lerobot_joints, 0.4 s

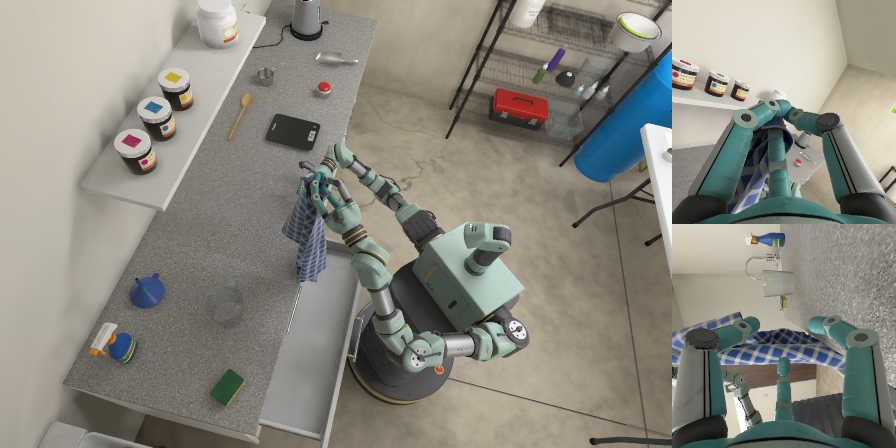R joints 152 137 -103 100 149 -98 -172, 290 -573 1041, 88 44 -17, -35 37 -86, 62, tips 0 -39 147, 34 20 146, -34 19 147. L joints 106 -15 -47 70 -108 28 -27, 406 -337 1528, 6 -95 30, -53 23 82, 3, tips 0 6 146, 9 6 145, 9 -8 144. Torso joints 333. Camera 765 154 2348, -34 -38 -86, -84 53 10
{"right_j1.pos": 151.5, "right_j2.pos": 136.6, "right_j3.pos": -103.0, "right_j4.pos": 99.8, "right_j5.pos": 149.0, "right_j6.pos": -98.0, "right_j7.pos": -172.3, "right_grip.pos": 44, "right_thumb_x.pos": 0.0, "right_thumb_y.pos": -39.1, "right_thumb_z.pos": 146.5, "right_index_x.pos": 34.1, "right_index_y.pos": 19.8, "right_index_z.pos": 146.4, "right_middle_x.pos": -33.7, "right_middle_y.pos": 19.4, "right_middle_z.pos": 146.6, "left_j1.pos": 106.1, "left_j2.pos": -15.1, "left_j3.pos": -46.6, "left_j4.pos": 70.1, "left_j5.pos": -107.7, "left_j6.pos": 28.3, "left_j7.pos": -27.5, "left_grip.pos": 2, "left_thumb_x.pos": 0.0, "left_thumb_y.pos": 5.9, "left_thumb_z.pos": 145.8, "left_index_x.pos": 9.4, "left_index_y.pos": 6.1, "left_index_z.pos": 145.0, "left_middle_x.pos": 8.6, "left_middle_y.pos": -8.3, "left_middle_z.pos": 143.8, "t1.pos": 333.5}

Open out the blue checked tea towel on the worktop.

{"right_j1.pos": 151.5, "right_j2.pos": 136.6, "right_j3.pos": -103.0, "right_j4.pos": 99.8, "right_j5.pos": 149.0, "right_j6.pos": -98.0, "right_j7.pos": -172.3, "right_grip.pos": 44, "right_thumb_x.pos": 0.0, "right_thumb_y.pos": -39.2, "right_thumb_z.pos": 146.5, "right_index_x.pos": 34.1, "right_index_y.pos": 19.9, "right_index_z.pos": 146.3, "right_middle_x.pos": -33.7, "right_middle_y.pos": 19.5, "right_middle_z.pos": 146.5, "left_j1.pos": 108.9, "left_j2.pos": -17.4, "left_j3.pos": -43.1, "left_j4.pos": 63.2, "left_j5.pos": -100.6, "left_j6.pos": 27.9, "left_j7.pos": -35.5, "left_grip.pos": 30, "left_thumb_x.pos": 0.0, "left_thumb_y.pos": -20.4, "left_thumb_z.pos": 126.2, "left_index_x.pos": -27.4, "left_index_y.pos": 16.3, "left_index_z.pos": 114.7, "left_middle_x.pos": 30.7, "left_middle_y.pos": 18.0, "left_middle_z.pos": 114.1, "t1.pos": 333.5}
